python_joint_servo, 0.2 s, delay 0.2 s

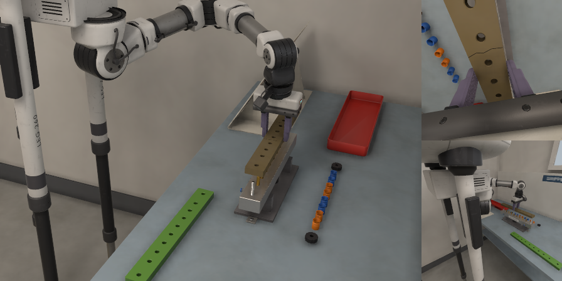R joints -66 101 90 115 85 91 -138, 679 87 163, 0 13 -99, -100 3 0, 45. Torso joints 676. Base. Camera 925 -1124 797, -29 83 -47, 94 34 3
arm.servo_j([-1.148, 1.764, 1.563, 2.015, 1.481, 1.593, -2.405])
arm.gripper.move(0.045)
torso.move(0.676)
base.move(0.000, 0.000, 0.000)

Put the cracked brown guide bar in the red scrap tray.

arm.servo_j([-1.286, 1.756, 1.571, 1.903, 1.505, 1.583, -2.158])
arm.gripper.move(0.035)
torso.move(0.678)
